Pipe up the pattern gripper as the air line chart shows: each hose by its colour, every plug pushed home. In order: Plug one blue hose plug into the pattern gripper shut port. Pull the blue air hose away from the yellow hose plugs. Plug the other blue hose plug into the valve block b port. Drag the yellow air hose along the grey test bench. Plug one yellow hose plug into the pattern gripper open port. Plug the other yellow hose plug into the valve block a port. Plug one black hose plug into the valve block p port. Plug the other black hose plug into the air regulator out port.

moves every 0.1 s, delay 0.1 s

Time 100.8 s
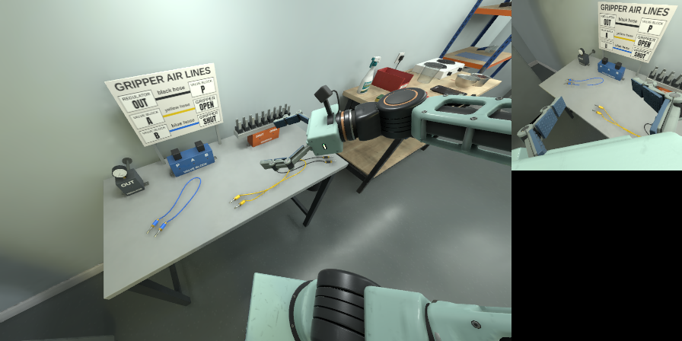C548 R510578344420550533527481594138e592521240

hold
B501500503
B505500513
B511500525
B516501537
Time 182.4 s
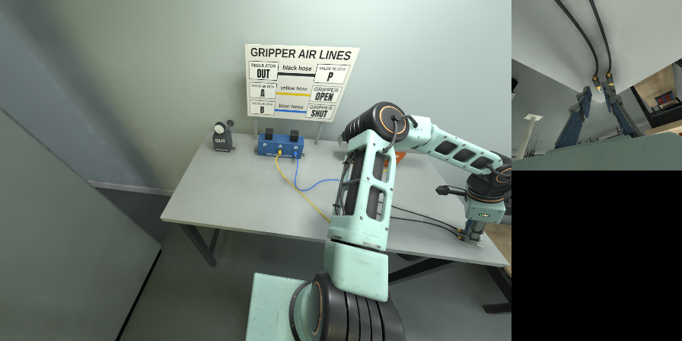C548 R680644305541587472557500582024e567558332

R501512500
R500509500
R499505500
hold
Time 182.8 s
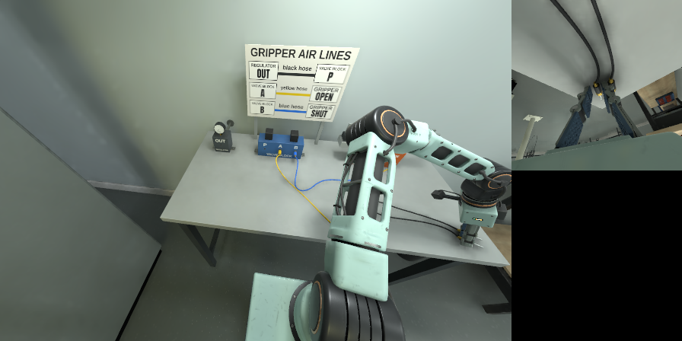C548 R680648304541587472556500583024e568560332

hold
R499501501
R499500502500500500477
hold
R499500501
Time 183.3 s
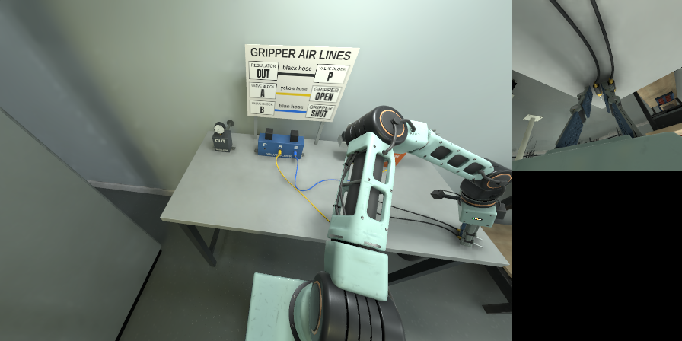C548 R680648305541587472556500583017e567560332

hold
hold
hold
R500498500
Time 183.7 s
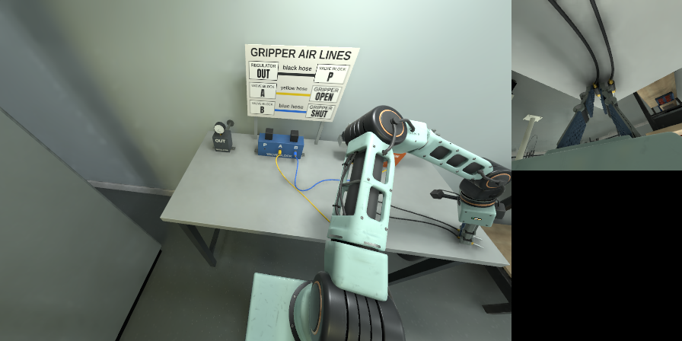C548 R679648305541587472556500583014e567560332

R497489501
R493477503
R486465506500499500500e481484499
R479460510500497501500e473481499
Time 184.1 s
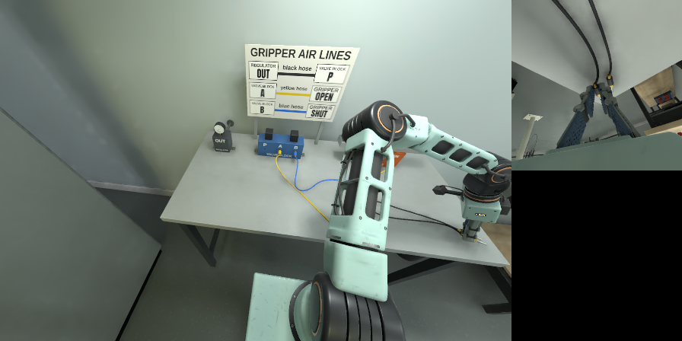C548 R676638306542587473556499583014e562555332

R469465514499493500500
R461475517499490500500
R454487520499487500500
R451495521499485501500
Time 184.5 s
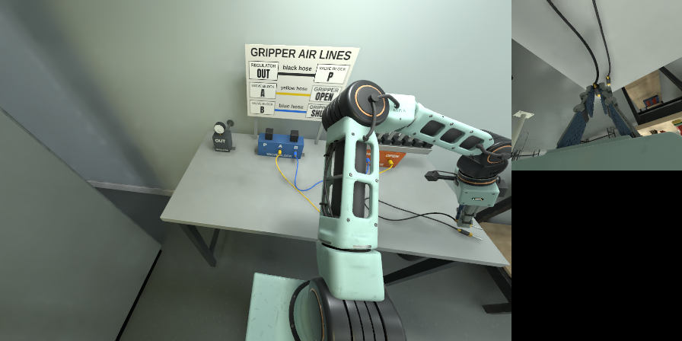C548 R660627314546586479543499590014e543543329

R451500522499485501500e452480486
R451500522500485501500e454482483
R451500521500484500500
R450500521500484500500
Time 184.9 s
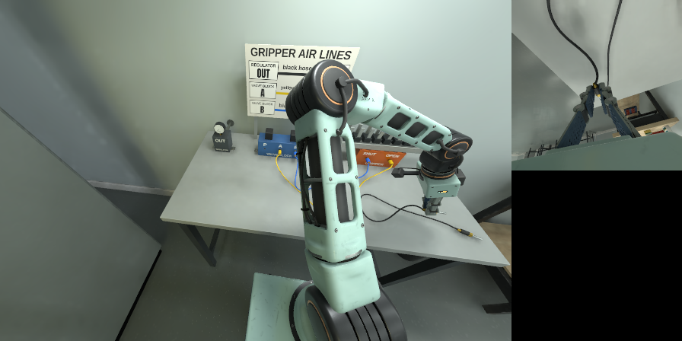C548 R639626323550586491520499598014e523534321

R450500521499485501500
R451500521499485501500
R451500521499484501500e465490473
R451500521500484501500
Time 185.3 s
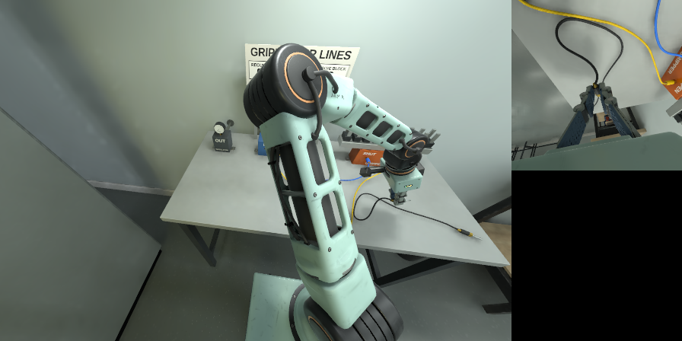C548 R617626333550586502496500600014e506528309

R451500521500485501500
R451500521500485500500
R450500521500484500500
R450500521499484501500
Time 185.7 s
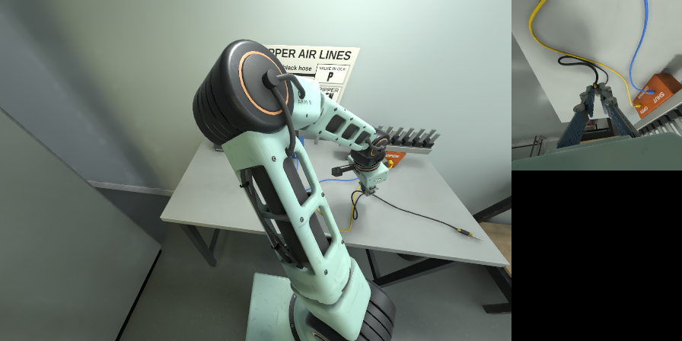C548 R595626342549586514472500596014e494525294

R451500521499484501500
R450500522500484501500e483498473
R450499521501484501500
R450499521500484501500
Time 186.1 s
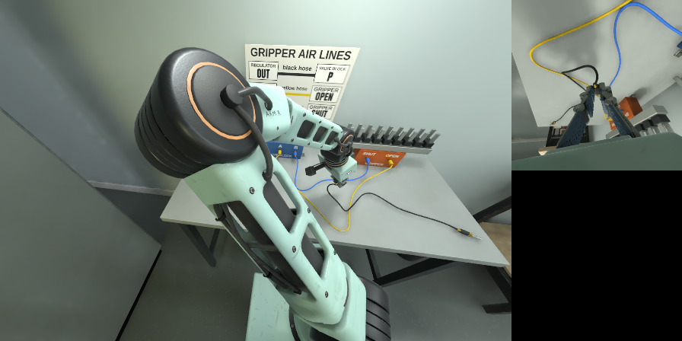C548 R574626352544587525450500587014e486524282

R451500521500484500500
R450500522500484500500
R450499521500484501500
R451499520500484501500
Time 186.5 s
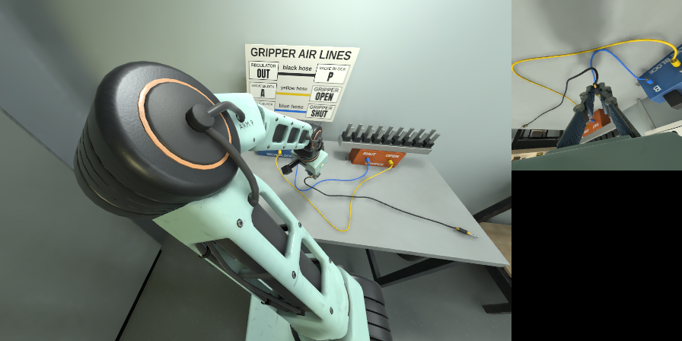C548 R552626361537587534431501572014e482524274

R451499521501484501500e498499489
R451500521501485501500e498500492
R450499521500484501500
R451499521500484500500
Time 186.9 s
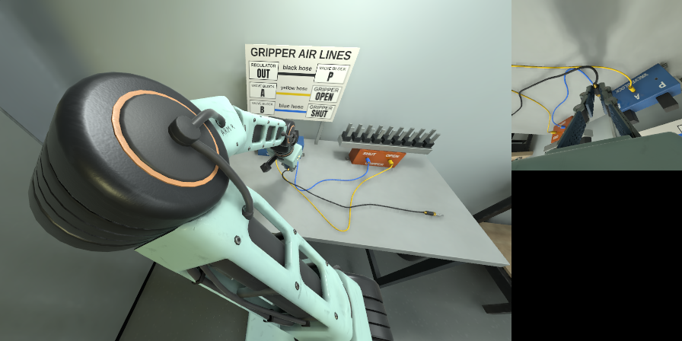C548 R530626371528587541416501554014e481524270

R451501523500483501500
R453503524501483501500
R464508526501484501500
R474514528501486501500
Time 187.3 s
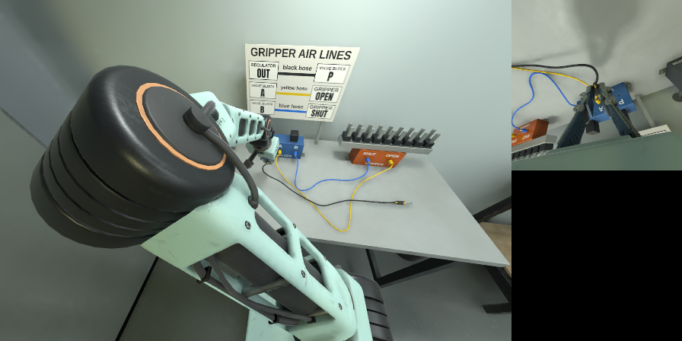C548 R511628381517587547405501532014e482524274

R486519529501488501500
R495521527501489501500
R500518522501491501500
R503514516501494501500
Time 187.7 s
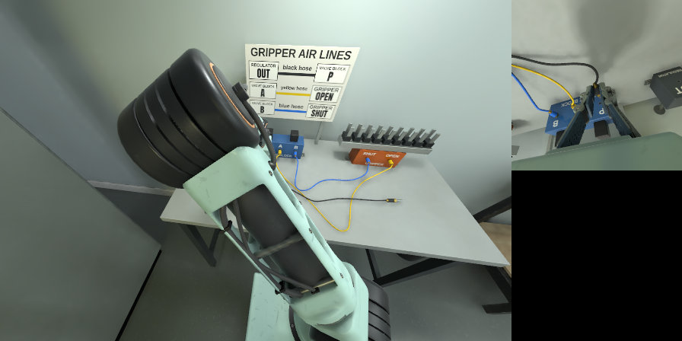C548 R507637393509587549401501516014e489525288

R502507509
R502502503500499500500
hold
hold
